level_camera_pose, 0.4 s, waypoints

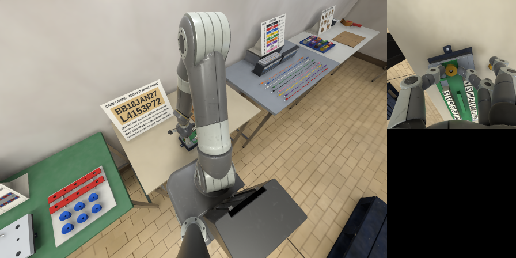R -55 800 421, 0 100 0, -32 0 95, 26, tips 0 -26 175, 30 94 176, 0 23 178, -30 96 176. Base. Camera 873, 0 85 53, 100 0 0
R486700355500600500468500595026t500500500i500500500m500500500r500500500 B500500500

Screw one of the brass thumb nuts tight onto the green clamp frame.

R486700355500600500405500531033t500497500i500506498m500503500r500505497
